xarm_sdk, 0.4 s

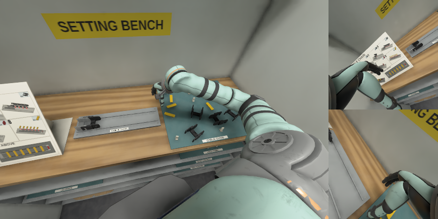R 475 -227 103, 1 8 -100, 100 2 1, 70, tips 12 -2 104, 18 81 105, 3 81 106. L 322 340 264, -1 0 -100, -100 -1 1, 81, tips 13 10 103, 18 -89 104, 3 -90 105. Base. Head -29 47. Camera 107 -38 541, 53 -33 -78, -48 -87 4
right.set_servo_cartesian([475.4, -226.7, 103.3, 179.5, -4.6, 91.2])
right.set_gripper_position(743)
right.move_thumb(12.3, -2.3, 104.5)
right.move_index(17.5, 80.6, 105.2)
right.move_middle(3.5, 80.9, 105.6)
left.set_servo_cartesian([322.4, 339.7, 264.5, 179.6, 0.1, -89.5])
left.set_gripper_position(850)
left.move_thumb(12.7, 10.3, 103.3)
left.move_index(17.8, -89.0, 104.3)
left.move_middle(3.5, -89.5, 105.2)
base.move(0.0, 0.0, 0.0)
head.move(-29.0, 47.1)

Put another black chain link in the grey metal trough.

right.set_servo_cartesian([419.2, -339.3, 102.1, 180.0, -2.0, 95.0])
right.set_gripper_position(746)
right.move_index(17.5, 81.6, 105.2)
right.move_middle(3.5, 81.3, 105.5)
left.set_servo_cartesian([322.3, 339.6, 264.6, 179.6, 0.2, -89.4])
